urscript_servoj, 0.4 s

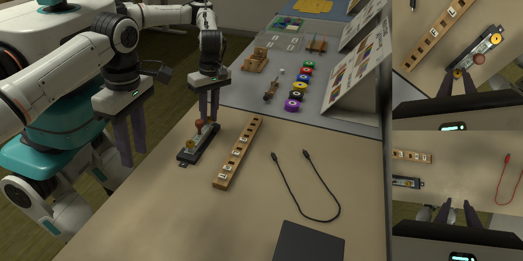R joints 100 50 -77 122 -74 103 79, 355 -189 188, 0 0 -100, -7 -100 0, 39. L joints 84 50 -86 118 86 -91 -151, 393 197 53, 0 0 -100, -63 -78 0, 26. Torso joints 256. Base. Camera 664 -628 613, -29 77 -57, 93 36 0
servoj([1.7400, 0.8698, -1.3470, 2.1325, -1.2851, 1.8011, 1.3832]) # right
rq_move(177) # right
servoj([1.4636, 0.8781, -1.5093, 2.0679, 1.5018, -1.5869, -2.6367]) # left
rq_move(203) # left
set_torso([0.256])
set_base([0.000, 0.000, 0.0000])

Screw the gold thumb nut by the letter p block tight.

rq_move(173) # left
set_base([0.000, 0.000, 0.0001])
